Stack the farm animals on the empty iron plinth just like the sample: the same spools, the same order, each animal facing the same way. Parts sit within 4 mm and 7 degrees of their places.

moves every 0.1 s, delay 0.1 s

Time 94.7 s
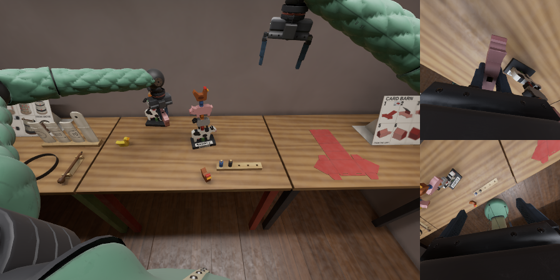C544 R566554388497600501596503471110e650548313 L438634429499600499582501557024e351549340

L468477544501463500500e516494516
L470482543501465501500
L472481545501466501500
L471483544501470501500
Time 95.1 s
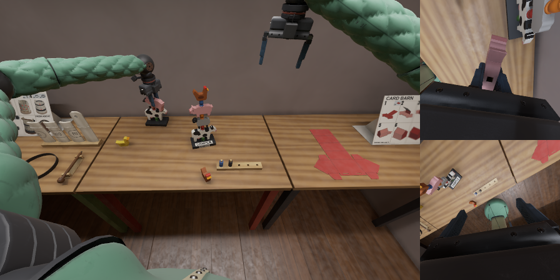C545 R566555388497600501596503471110e650548313 L423626448499600498539502592024e354548343

L471483544501477500500e528499524
L474486540501486500500e530500525
L478489534501493501500e530502524
L484492523e526503521
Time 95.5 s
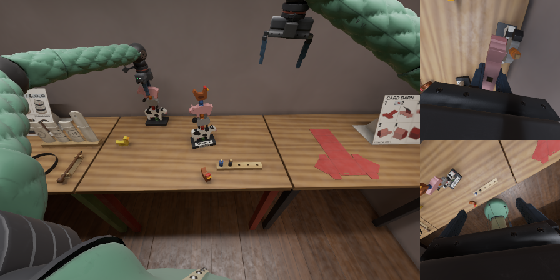C545 R566554388497600501596503471110e650548313 L411620466500600498505502600024e362546350

L492497512e521503516
L495500506e518505514
L498501504500500500500
L500500501500500500500
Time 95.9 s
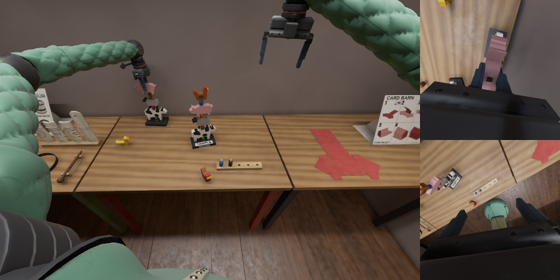C545 R566554388497600501596503471110e650548313 L405619474499600499503502600024e366546353

hold
hold
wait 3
L502497498
hold
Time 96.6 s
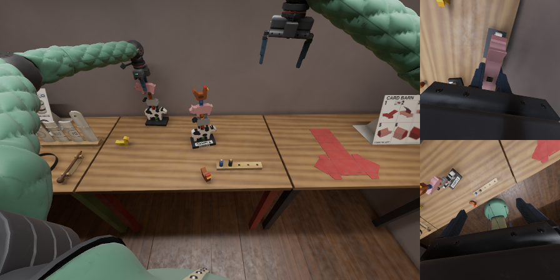C545 R566554388497600501596503471110e650548313 L405619474500600498502502600024e367546354

hold
hold
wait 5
L500499503
L500501508
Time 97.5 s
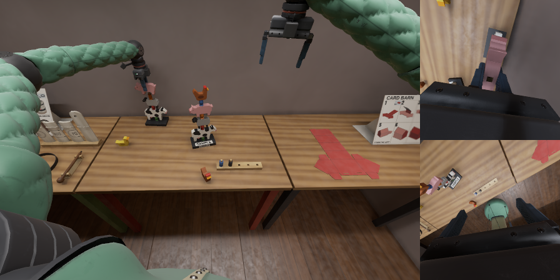C545 R566554388497600501596503471110e650548313 L405619475500600498503502600024e367546354

L501502510
L501502509
L501501506
L500501502
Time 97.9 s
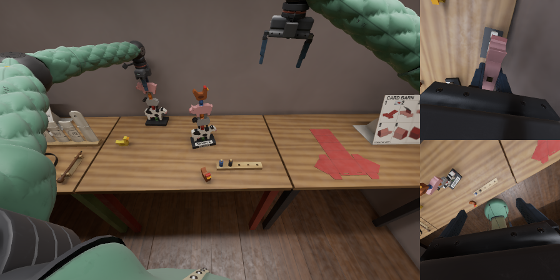C545 R566554388497600501596503471110e650548313 L405621479500600498503502600024e371547357

L500501499
L500501498
L500501498
L501501499
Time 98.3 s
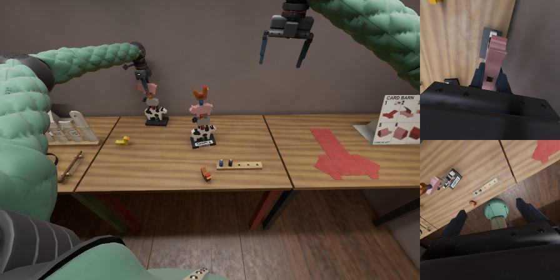C545 R566554388497600501596503471110e650548313 L405623480500600498503502600024e372548358

L501501499
L501500498
L500500498
L500501498
